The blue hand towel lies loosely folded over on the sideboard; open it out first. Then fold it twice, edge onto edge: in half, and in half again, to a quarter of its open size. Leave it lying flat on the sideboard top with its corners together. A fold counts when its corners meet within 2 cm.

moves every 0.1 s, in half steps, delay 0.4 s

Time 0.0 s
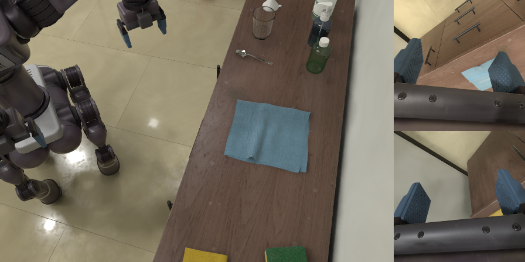C559 R387667339500600500589500546094e311633300 L451665428500600499588500547094e443635513

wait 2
L501500497499500498500
L505500496497500497500
L510500493496498495500
L515500489493496492500
L518500484491496490500
L521500481490498488500
L525498480489498485500
L530496476486496483500
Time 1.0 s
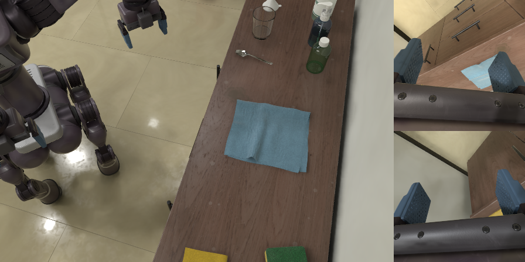C559 R387667339500600500589500546094e311633300 L453665427503600498588498548094e443635513

L534494473484496482500
L537492470483496478500e503500497
L541490469480496477500e501498497
L544484466478496475500
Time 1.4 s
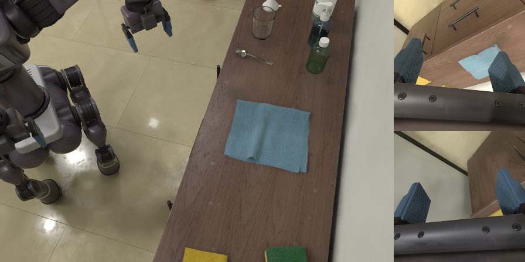C559 R387667339500600500589500546094e311633300 L457665423513599490587494550094e444636512

L545480463477498472500
L546476461476500470500
L546470459474500468500
L545464457473502466500e505502494
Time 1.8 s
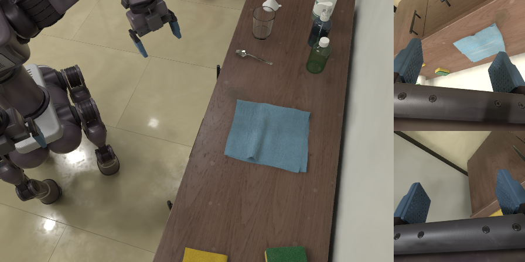C559 R387667339500600500589500546094e311633300 L465663417527594478584488554094e445636511

L543458455472504465500e505500494
L540452454472506465500e506502494
L538446455470508463500e506506494
L535442456471510461500e507506496
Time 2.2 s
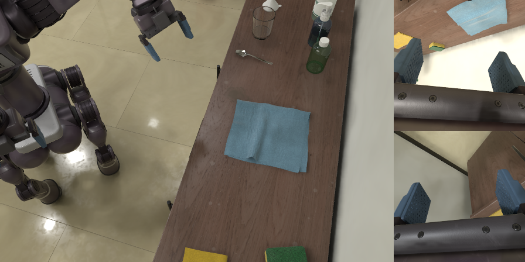C559 R387667339500600500589500546094e311633300 L475657408546580462580481557094e447638510

L526436454471514459500e506504494
L519432452472516458500e508506493
L511432455472520456500e508508491
L501430456474522456500e508508491
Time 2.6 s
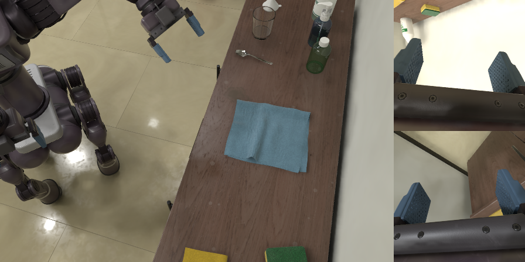C559 R387667339500600500589500546094e311633300 L483647399561557446577473558094e448638508

L491430459476524455500e508506491
L481432460480526454500e508504491
L473436460481530453500e508506491
L462442464485532452500e509510489
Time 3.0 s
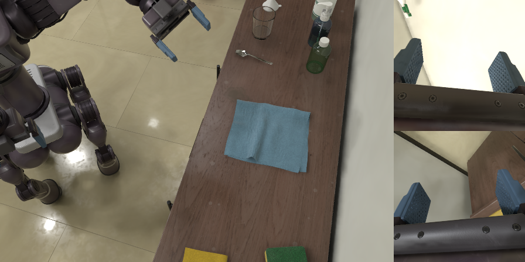C559 R387667339500600500589500546094e311633300 L486633390566525429574462555094e450639506

L453452464490532453500e509508489
L448460466494532452500e509506489
L442472468498534453500e509506489
L439482471502534451500e509506489
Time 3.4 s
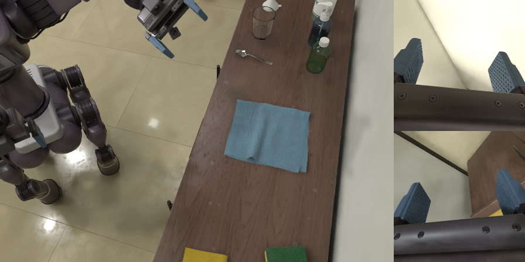C559 R387667339500600500589500546094e311633300 L482620381554494416569446548094e452640504

L437494473506534452500e509504489
L438508475510532451500e509504489
L441520478516530451500
L446532481521528452500
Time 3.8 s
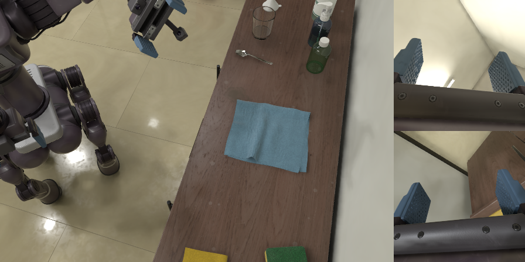C559 R387667339500600500589500546094e311633300 L472613375532478408559428538094e453641502

L451540484523526453500e509504487
L460550485525524452500e510508486
L471560488530520453500e510508486
L483564493532516455500e509504487
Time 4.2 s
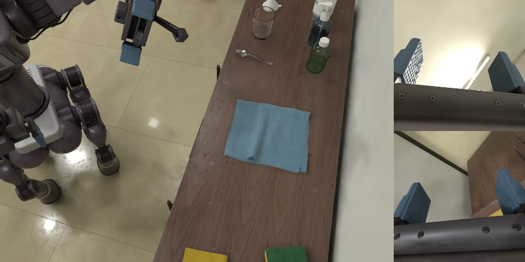C559 R387667339500600500589500546094e311633300 L458614370499480402533407519094e455641499

L492568496535512456500e509502487
L504568499535508456500e508500485
L515568502535502456500e507498487
L525566507535498458500e505498490
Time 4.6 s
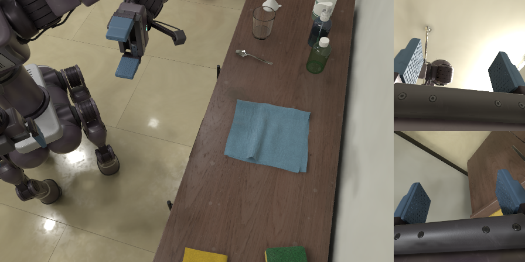C559 R387667339500600500589500546094e311633300 L450625367480502402501400497094e457642496

L535562510536496460500e505498490
L543556512536492460500e507498487
L550548514534488460500e507498487
L555540516532486461500e507500487
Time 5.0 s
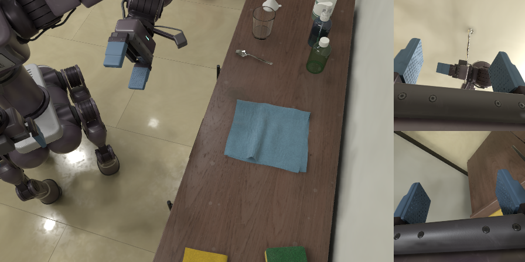C559 R387667339500600500589500546094e311633300 L451638367480528406473406477094e458643495

L558534520531484463500e506500492
L561528521529482464500e505498490
L561518523525480465500e505500490
L560512525524478468500e505500490
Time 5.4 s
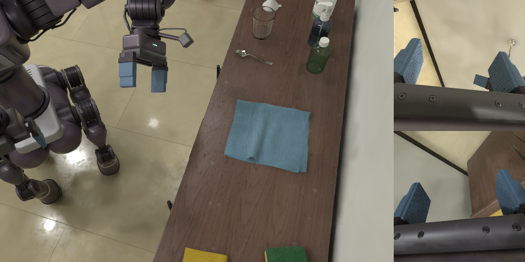C559 R387667339500600500589500546094e311633300 L461650369501556417448429452094e460642492

L558504526522476468500e504496492
L556500527520476471500e504496492
L552494526516476472500e504498492
L550490526513478473500e502498493
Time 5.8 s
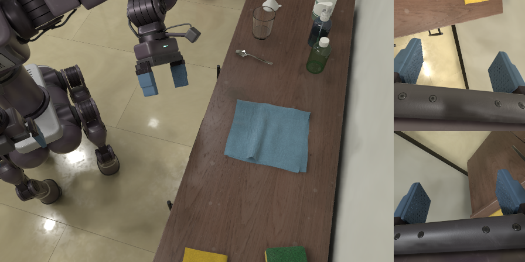C559 R387667339500600500589500546094e311633300 L472655373523567429441452435094e460642490

L546488526511478476500e503500491
L541486525512478477500
L534482523510480478500
L530482522508482479500
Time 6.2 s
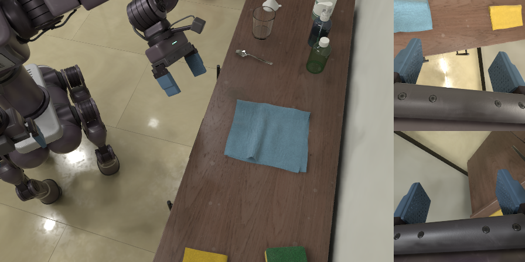C559 R387667339500600500589500546094e311633300 L484656378548568445445474420094e461642488

L527482519507484481500
L524486518505484484500
L520486517504486486500
L515486514503488489500
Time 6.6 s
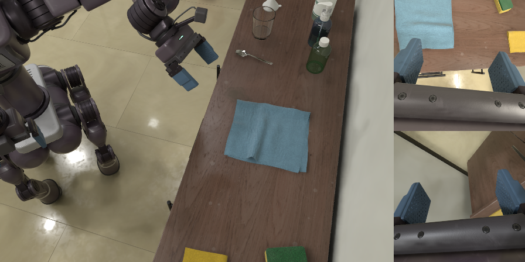C559 R387667339500600500589500546094e311633300 L494652384569561460456490411094e462641487

L512488511501490491500e503506497
L509492510502492493500
L509494508500494494500
L506496505
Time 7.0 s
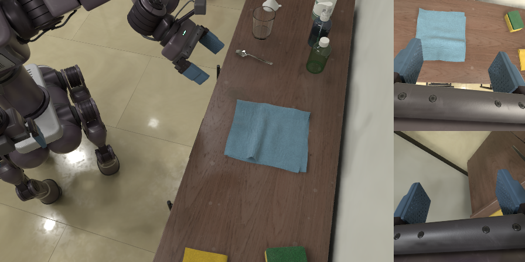C559 R387667339500600500589500546094e311633300 L498649388579554469465497406094e462641486

hold
L500498500
hold
hold
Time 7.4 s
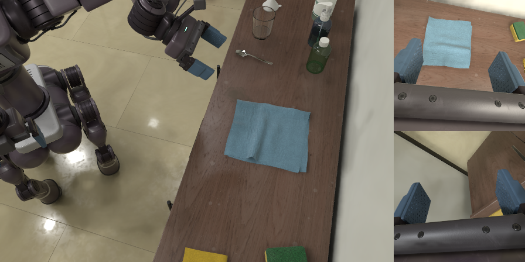C559 R387667339500600500589500546094e311633300 L500647389583550474470500405094e462642486

hold
R501510497e505522494 L501512497502500499500e505518494
R501530497503500501500e516560483 L503530495504500501500e514556485
R503552495505500503500e525596471 L506552492e520596477
R505562494e530606468 L505564490503500503500e520618475
R502558499e531600472 L501558498e518620476
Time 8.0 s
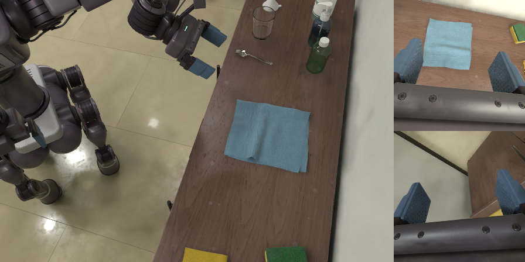C559 R387667339500600500589500546094e311634300 L500647389583550474470500404094e462642486

R499544504e528586477 L497544503e514610479
R499538503e528576481 L499540503e511598480
R500536500e526570482 L500536500e510588478
R498536501e526572484 L499534503497500499500e508592479
